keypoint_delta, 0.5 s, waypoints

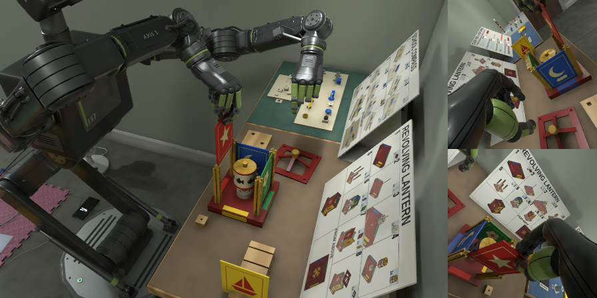R -11 496 690, -3 97 -25, 91 -8 -41, 0, tips 15 40 124, 24 53 125, 7 53 125, -10 43 56, -22 42 51. L 184 559 826, -7 98 -20, 31 21 93, 22, tips 15 -21 124, 15 -73 125, 7 -43 74, -10 -40 66, -22 -39 59. Base. Camera 1540, -2 65 76, 100 2 0

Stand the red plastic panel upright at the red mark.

R500511500t502510497i499496499m499496498r500500500l501499501 L500500500501501504499499496t500500500i500500500m500500500r500500500l500501501 B500500500
